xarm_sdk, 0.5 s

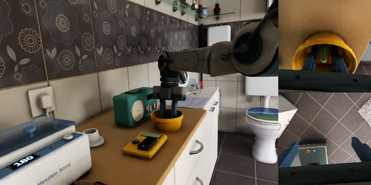R 725 -240 244, 0 0 -100, 0 -100 0, 110. L 658 345 22, -15 16 -98, -72 -69 0, 28. Camera 40 615 267, 94 -26 -20, -28 -96 -6
right.set_servo_cartesian([725.4, -239.8, 243.8, 179.9, 0.0, 0.0])
right.set_gripper_position(850)
left.set_servo_cartesian([658.0, 345.4, 21.6, -180.0, 12.4, -46.2])
left.set_gripper_position(214)

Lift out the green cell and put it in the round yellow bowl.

right.set_servo_cartesian([725.3, -239.7, 243.8, 179.9, -0.1, 0.0])
left.set_servo_cartesian([654.5, 344.3, 83.8, -180.0, 12.5, -46.2])
left.set_gripper_position(330)
